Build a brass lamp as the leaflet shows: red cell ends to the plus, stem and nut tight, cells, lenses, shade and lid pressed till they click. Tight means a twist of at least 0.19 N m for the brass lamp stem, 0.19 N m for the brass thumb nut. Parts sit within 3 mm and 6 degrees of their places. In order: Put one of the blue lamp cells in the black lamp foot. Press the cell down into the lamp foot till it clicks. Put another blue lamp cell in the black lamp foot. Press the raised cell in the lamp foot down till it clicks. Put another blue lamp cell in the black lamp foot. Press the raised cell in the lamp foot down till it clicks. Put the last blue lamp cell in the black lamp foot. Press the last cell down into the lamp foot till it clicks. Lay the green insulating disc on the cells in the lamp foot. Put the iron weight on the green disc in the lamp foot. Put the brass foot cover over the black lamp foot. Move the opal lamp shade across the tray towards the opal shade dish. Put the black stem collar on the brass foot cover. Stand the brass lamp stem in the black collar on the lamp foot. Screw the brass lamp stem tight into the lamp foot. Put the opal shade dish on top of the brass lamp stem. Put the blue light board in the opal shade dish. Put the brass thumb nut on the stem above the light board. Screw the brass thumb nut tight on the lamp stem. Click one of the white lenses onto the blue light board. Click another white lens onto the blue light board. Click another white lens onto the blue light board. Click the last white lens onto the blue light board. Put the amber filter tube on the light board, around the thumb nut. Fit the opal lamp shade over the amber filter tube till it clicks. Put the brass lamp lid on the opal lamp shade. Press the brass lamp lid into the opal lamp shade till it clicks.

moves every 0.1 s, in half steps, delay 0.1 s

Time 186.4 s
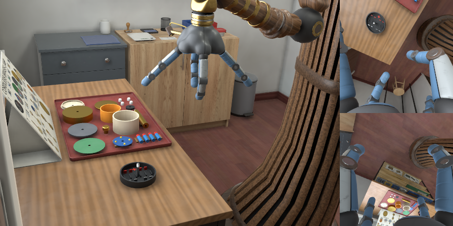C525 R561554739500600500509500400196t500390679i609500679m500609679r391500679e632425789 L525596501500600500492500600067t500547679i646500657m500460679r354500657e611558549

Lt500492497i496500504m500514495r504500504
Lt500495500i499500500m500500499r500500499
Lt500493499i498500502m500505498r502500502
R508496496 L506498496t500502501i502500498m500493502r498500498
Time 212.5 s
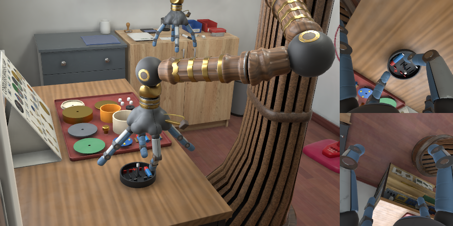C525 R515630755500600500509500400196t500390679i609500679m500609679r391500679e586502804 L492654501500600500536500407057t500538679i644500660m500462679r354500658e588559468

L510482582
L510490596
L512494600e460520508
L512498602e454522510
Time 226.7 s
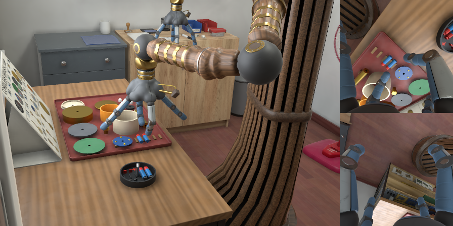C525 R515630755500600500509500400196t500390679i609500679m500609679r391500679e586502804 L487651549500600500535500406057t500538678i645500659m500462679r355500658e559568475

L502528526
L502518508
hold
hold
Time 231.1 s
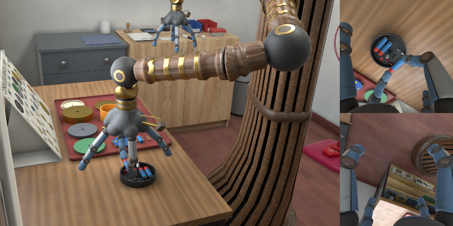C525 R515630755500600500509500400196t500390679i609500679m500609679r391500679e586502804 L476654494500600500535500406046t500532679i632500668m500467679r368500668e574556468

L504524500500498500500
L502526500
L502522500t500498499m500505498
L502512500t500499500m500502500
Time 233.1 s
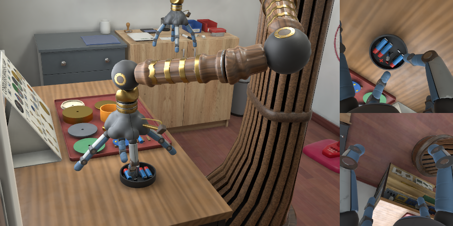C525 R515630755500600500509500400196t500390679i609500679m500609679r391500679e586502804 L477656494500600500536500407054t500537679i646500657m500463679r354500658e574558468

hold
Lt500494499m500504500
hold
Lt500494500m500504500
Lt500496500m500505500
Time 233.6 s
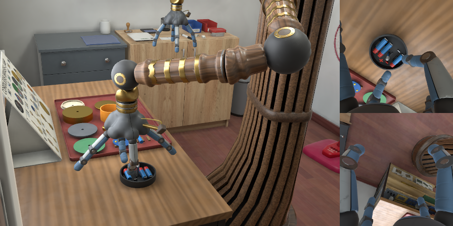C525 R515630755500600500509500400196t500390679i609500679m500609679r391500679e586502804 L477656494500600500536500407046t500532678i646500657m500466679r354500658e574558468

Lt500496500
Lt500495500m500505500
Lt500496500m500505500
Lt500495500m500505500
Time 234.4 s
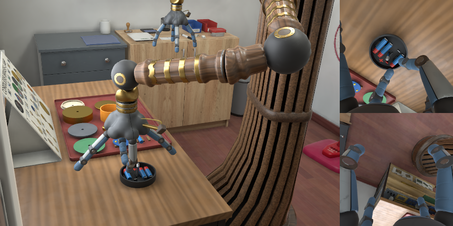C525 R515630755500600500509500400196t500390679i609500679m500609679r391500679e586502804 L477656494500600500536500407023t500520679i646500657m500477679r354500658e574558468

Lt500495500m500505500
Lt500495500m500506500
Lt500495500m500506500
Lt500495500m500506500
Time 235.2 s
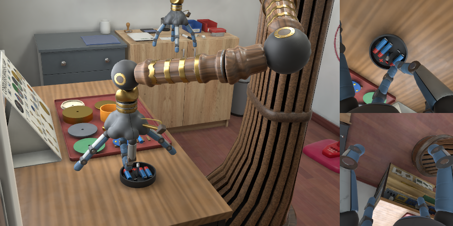C525 R515630755500600500509500400196t500390679i609500679m500609679r391500679e586502804 L477656494500600500536500407000t500508679i646500657m500490679r354500658e574558468

L500512500t500490494i497500503m500515491r504500504
L500514500t500482489i494500505m500525483r508500506
L502516500t500477485i492500506m500532477r508500506
L502516500i492500506r508500506
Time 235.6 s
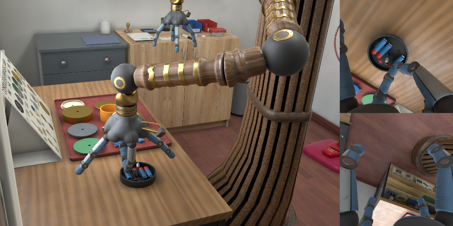C525 R515630755500600500509500400196t500390679i609500679m500609679r391500679e586502804 L477659494500600500536500407000t500506678i642500661m500492679r360500663e573559469

L502514500i492500506m500532476r508500506
L502516500i492500505r508500505
L502516500i492500505r508500505e492504502
L502514500i492500505m500531477r508500505
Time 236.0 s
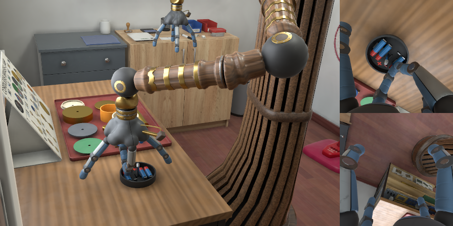C525 R515630755500600500509500400196t500390679i609500679m500609679r391500679e586502805 L476661494500600500536500407000t500505678i631500668m500493678r370500669e573561469

Li493500504r508500505
Li493500504r509500505
L504510500i493500504
L504502500i494500503r505500502
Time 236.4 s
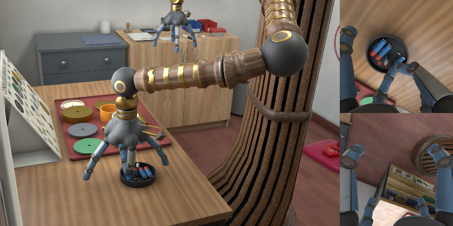C525 R515630755500600500509500400196t500390679i609500679m500609679r391500679e585502805 L476661494500600500536500407000t500505678i623500673m500493678r380500675e573560469

L502492500i494500503r503500501
L502482500r503500501
L504474500t500483488i501500500m500526480r498500499
L504472500t500504498i512500494m500503494r486500493
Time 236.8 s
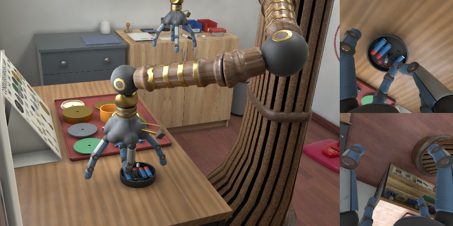C525 R515630754500600500509500400196t500390679i609500679m500609679r391500679e586502804 L476659494500600500536500407000t500505678i617500676m500492678r384500677e573559469

L502478500t500521501i518500490m500480500r477500486
Lt500528502i521500486m500473503r478500486
Lt500521501i518500487m500472503r484500488
Lt500514500i512500491r491500492
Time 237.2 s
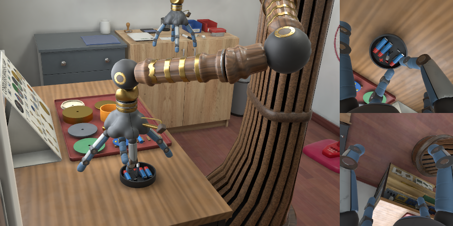C525 R515630755500600500509500400196t500390679i609500679m500609679r391500679e586502804 L477656494500600500536500407036t500529679i637500665m500473679r360500663e574558468

L502498502i506500495
Lr497500497
Lr497500497
L502498500i503500497r497500497
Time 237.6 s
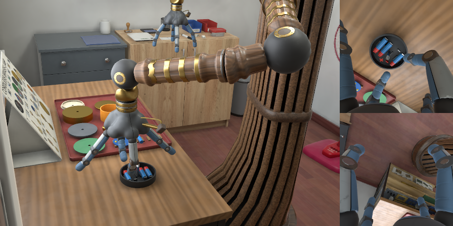C525 R515630755500600500509500400196t500390679i609500679m500609679r391500679e586502804 L477656494500600500536500407056t500538679i643500660m500462678r359500662e574557468

Lr497500497
L502498500r494500495
hold
Lr495500496
L502494502r497500497
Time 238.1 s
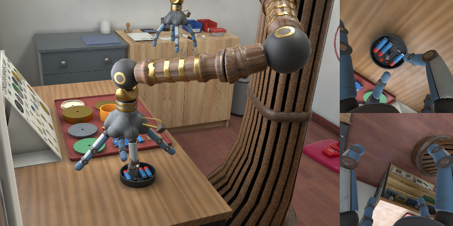C525 R515630755500600500509500400196t500390679i609500679m500609679r391500679e586502804 L477655494500600500536500407056t500538679i643500660m500462678r356500659e574557468

L502478510
L504462522
L508464554e490482496
L510476584500502500500
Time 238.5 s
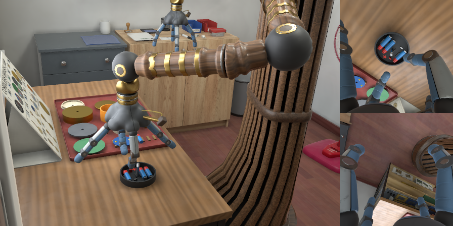C525 R515630755500600500509500400196t500390679i609500679m500609679r391500679e586502804 L477650498500600500536500407056t500538679i643500660m500462678r354500657e574556468

L510490600
L510500604500502500500
L510502604
L512502604
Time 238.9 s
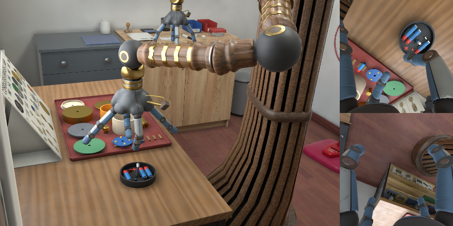C525 R515630755500600500509500400196t500390679i609500679m500609679r391500679e586502804 L479648520500600500534500406056t500538679i643500660m500462678r354500657e569557469

L512504604502502500500e450522518
L512506604502504500500
L512510600
L510518588500502500500
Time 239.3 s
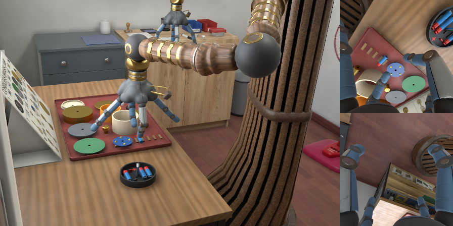C525 R515630755500600500509500400196t500390679i609500679m500609679r391500679e586502804 L481649543500600500533500406056t500538679i644500660m500462678r354500657e558562473

L508528560
L504532532
L504520510
L504506500
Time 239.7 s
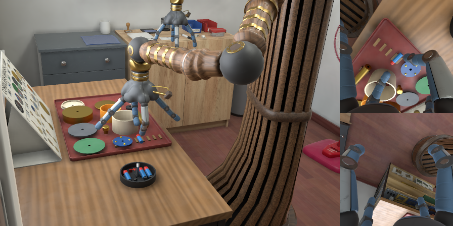C525 R515630755500600500509500400196t500390679i609500679m500609679r391500679e586502804 L482655555500600500533500405055t500538679i644500660m500463678r354500657e551569478

L502502498m500499501
hold
L500502498t500497500i502500498m500501501
L504508494t500495500m500504500
L506514490500498498500t500495500m500504500
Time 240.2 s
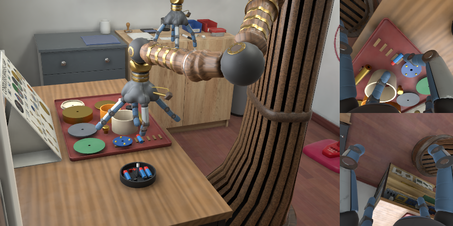C525 R515630755500600500509500400196t500390679i609500679m500609679r391500679e586502804 L482655555499600500532500405054t500537679i643500660m500463679r354500657e551570478

L504512492t500495500i503500497m499504500
L502504496498498500500t500495500m500504500
L502508498t500495500m500505500
L502516500t500495500m500505500
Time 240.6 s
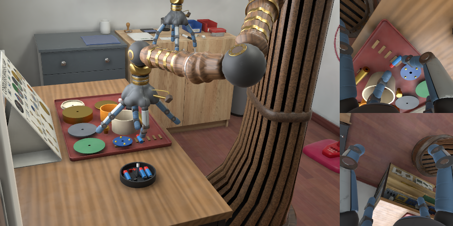C525 R515630755500600500509500400196t500390679i609500679m500609679r391500679e586502804 L482658554500600500534500406043t500530679i642500661m500468679r354500657e552571478

L502518500t500495500m500505500
L502516498t500495500m500505500
L504510492t500495500m500505500
L506504488t500495500m500505500
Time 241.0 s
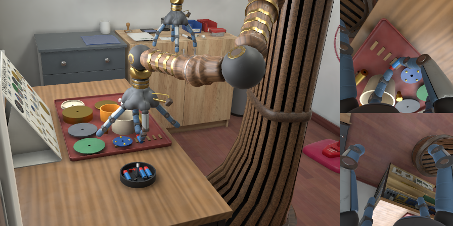C525 R515630755500600500509500400196t500390679i609500679m500609679r391500679e586502804 L482661554500600500534500406030t500524679i642500661m500474679r354500657e552573479

L506502484t500495500m500504501
L506502484t500500499m500504501
L506502484m500504500
L508504484t500502500m500505500
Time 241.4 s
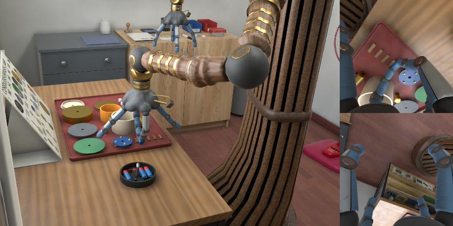C525 R515630755500600500509500400196t500390679i609500679m500609679r391500679e586502804 L483662551500600500534500406019t500519679i642500661m500480679r354500657e555572478

L508504484m500505500
L508502484t500501501
L508502484m500504501
L506502486m500504501
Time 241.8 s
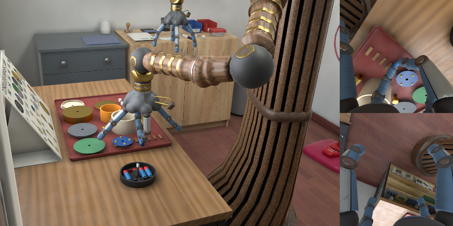C525 R515630755500600500509500400196t500390679i609500679m500609679r391500679e586502804 L484662549500600500534500406015t500521679i642500661m500486678r354500657e557571476

L504502490m500504501
L504502494m500505500
L504492498t500495498m500505497r501500501
L502480500t500491496m500509494r503500503
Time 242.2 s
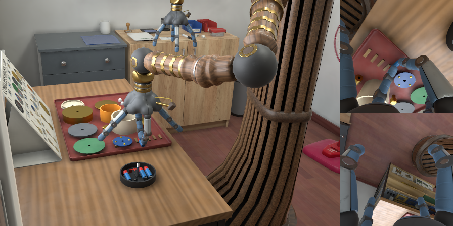C525 R515630755500600500509500400196t500390679i609500679m500609679r391500679e586502804 L485662547500600500534500406010t500521679i642500661m500492679r354500657e558570476

L500478504t500498497m500498497r502500502
L498482510t500513501i505500496m500478503r501500500
L496484514t500520502m500467505r498500498
L496486514t500518502m500472503
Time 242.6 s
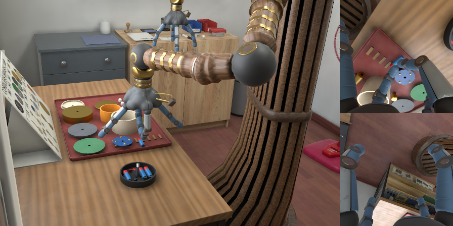C525 R515630755500600500509500400196t500390679i609500679m500609679r391500679e586502804 L484658548500600500534500406010t500520677i643500661m500491675r356500660e557569475

L500492508i501500499m500483501
L502496502
hold
hold
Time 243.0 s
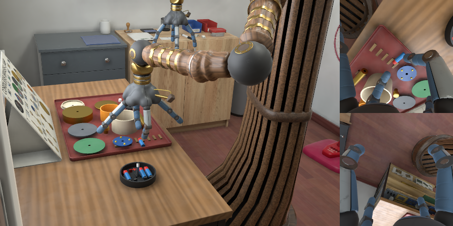C525 R515630755500600500509500400196t500390679i609500679m500609679r391500679e586502804 L484656550500600500534500406055t500538679i646500658m500463678r354500657e555569476

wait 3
L502502498
hold
L502500498
hold
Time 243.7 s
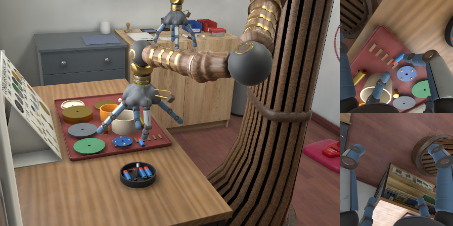C525 R515630755500600500509500400196t500390679i609500679m500609679r391500679e586502804 L484656550500600500534500406056t500538679i646500658m500462679r354500657e555569476

hold
L500506494500502500500t500496500m500504500
L500510490
L500508492t500496500m500504500
Lt500496500m500504500
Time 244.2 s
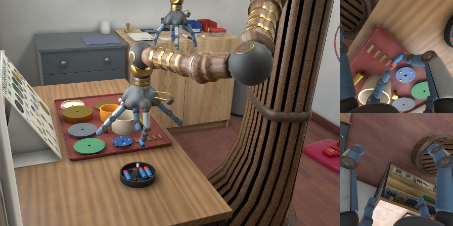C525 R515630755500600500509500400196t500390679i609500679m500609679r391500679e586502804 L483658548500600500533500406050t500534679i646500658m500465679r354500657e556569476

L502508500t500496500m500504500
L502516500t500496500m500504500
L502518500t500496500m500505500
L502516500t500496500m500504500
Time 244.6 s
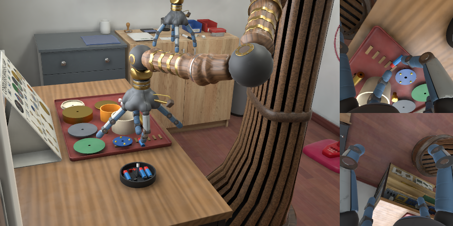C525 R515630755500600500509500400196t500390679i609500679m500609679r391500679e586502804 L483660548500600500533500406040t500530679i646500658m500470679r354500657e556570476

L500510504t500496500m500505500
L498504510t500496500m500505500
L498500514t500501500m500505500e484498504
L498500512m500505500
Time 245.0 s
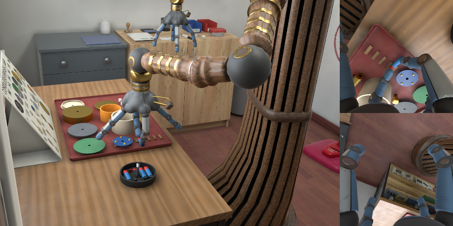C525 R515630755500600500509500400196t500390679i609500679m500609679r391500679e586502804 L483662550500600500533500406031t500525679i646500658m500475679r354500657e555572477

L500502508m500505500
L502498502m500505500
L502490500502502500500t500496498m500505497r501500501
L502480498t500491496i498500502m500510494r503500503
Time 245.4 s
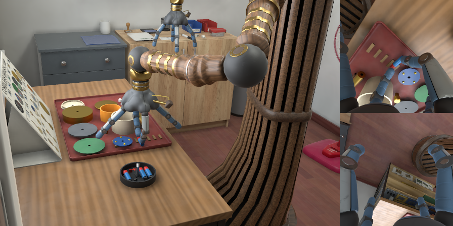C525 R515630755500600500509500400196t500390679i609500679m500609679r391500679e586502804 L483662551500600500533500406030t500529679i646500658m500479680r354500657e553571478

L502478496t500496497m500503496r502500502
L504482492t500505500i499500500m500490500r501500500
L504484490t500515503i501500499m500477504r499500499
L504484490i503500497m500480503r497500497
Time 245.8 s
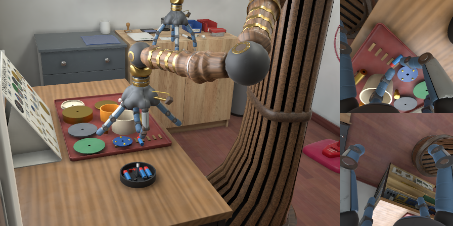C525 R515630755500600500509500400196t500390679i609500679m500609679r391500679e586502804 L483658550500600500532500405031t500529677i643500660m500478677r357500661e554569476

L504490494t500507501
hold
Lr496500496
hold
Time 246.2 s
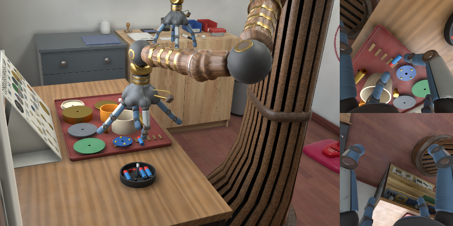C525 R515630755500600500509500400196t500390679i609500679m500609679r391500679e586502804 L483656549500600500532500405057t500538679i644500660m500462679r357500660e555568476

hold
L502518502500504500500t500498499i502500498m500502499r498500498
L500536506500508500500t500496499i499500500m500505499r501500500
L500540506t500499500i502500498m500501500r497500497
L502532500500502502500t500498499i501500499m500503499r498500498
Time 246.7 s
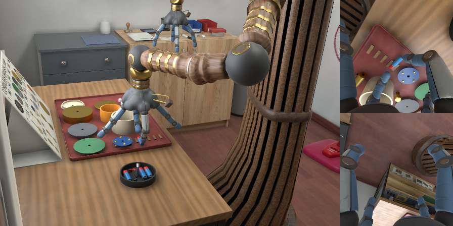C525 R515630755500600500509500400196t500390679i609500679m500609679r391500679e586502804 L483661550501600500529500404051t500536678i641500662m500465678r360500663e554569477

L502518500t500501501m500499501r494500494
L502504500i505500496r497500497
Lr494500495
Lt500497500i506500495m500502500
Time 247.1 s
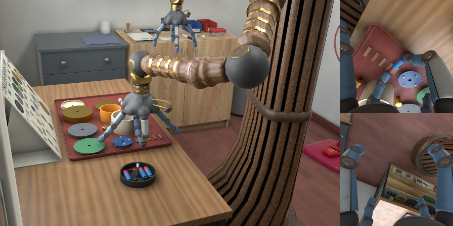C525 R515630755500600500509500400196t500390679i609500679m500609679r391500679e586502804 L483665550500600500528500404053t500537679i641500662m500464679r361500663e554572478

Lt500494500m500505500
Lt500494500m500505500
Lt500497500m500505500
Lt500497498i499500501m500505498r501500500
Li496500503m500505497r504500503
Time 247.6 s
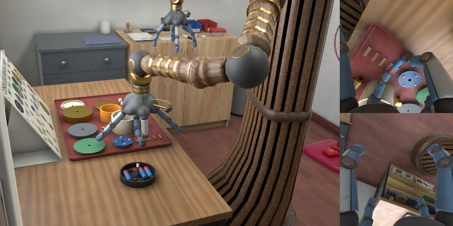C525 R515630755500600500509500400196t500390679i609500679m500609679r391500679e586502804 L483664550500600500528500404047t500533680i646500658m500466680r354500658e554572477

Lt500496498i494500505r505500504
Li494500505r507500506
Li492500506r507500505
Lr507500505
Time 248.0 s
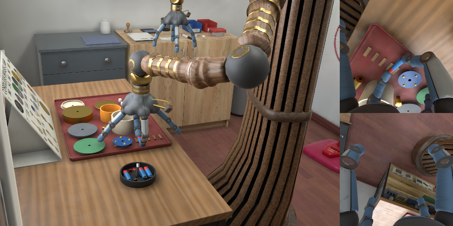C525 R515630755500600500509500400196t500390679i609500679m500609679r391500679e586502804 L483665550500600500528500404046t500532679i641500662m500467679r360500662e554572477

Lt500497499r505500504
Li496500502r503500502
L502494496
L502480486
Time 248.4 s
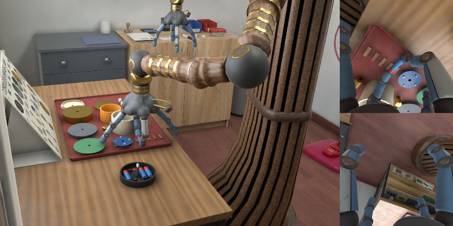C525 R515630755500600500509500400196t500390679i609500679m500609679r391500679e586502804 L483665550500600500528500404046t500532679i633500667m500467679r367500668e554572477

L500468470
L500466444500498500500
L498468422500496500500
L498468410500496500500
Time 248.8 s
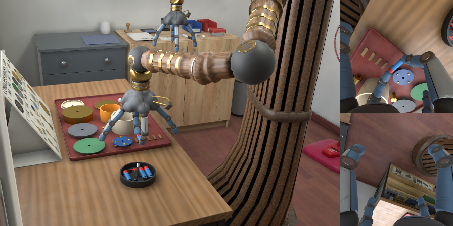C525 R515630755500600500509500400196t500390679i609500679m500609679r391500679e586502804 L483659543500600500529500404046t500532679i631500668m500467679r368500668e558567474

L498470406500496498500
L498472406500496498500
L496472404500496500500e538462482
L498474404500496502500e536462484
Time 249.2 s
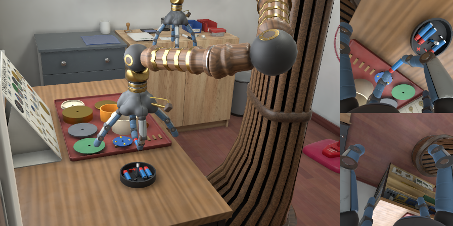C525 R515630755500600500509500400196t500390679i609500679m500609679r391500679e586502804 L482652523501600500532500405046t500532679i631500668m500467679r368500668e568559469

L498478406498496500500
L498490410498496500500
L498506420500496500500
L498522450
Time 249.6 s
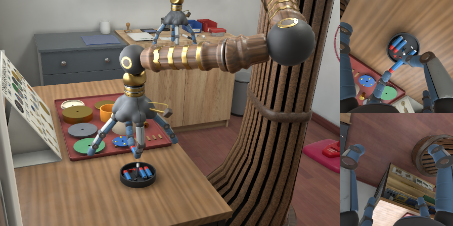C525 R515630755500600500509500400196t500390679i609500679m500609679r391500679e586502804 L481648502500600500534500406046t500532679i631500668m500467679r368500668e575552467

L500532480
L502522496
hold
hold
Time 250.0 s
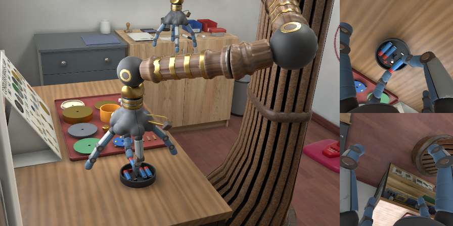C525 R515630754500600500509500400196t500390679i609500679m500609679r391500679e586502804 L481654495501600501535500406046t500532679i631500668m500467679r368500668e577555467

hold
hold
L502516500500502502500
L502530500500504500500
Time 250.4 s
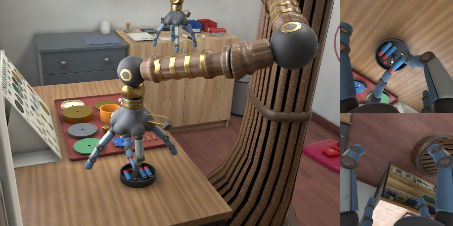C525 R515630755500600500509500400196t500390679i609500679m500609679r391500679e586502804 L481654495500600500535500406046t500532679i631500668m500467679r368500668e577554467

L502534502500504500500
L500528502t500498499m500503499
L502516500t500499500m500501500e494504502
Lt500501500m500499500
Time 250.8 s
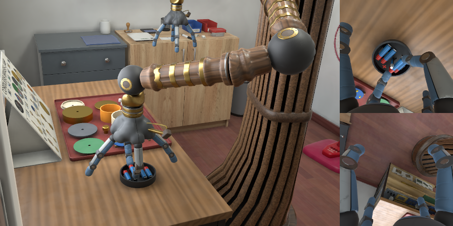C525 R515630755500600500509500400196t500390679i609500679m500609679r391500679e586502804 L481661496500600500533500406046t500532679i631500668m500467679r368500668e576558468

Lt500501500m500499500
Lt500502500m500498500
Lt500503500m500497500
Lt500503500i502500499m500498500r498500499
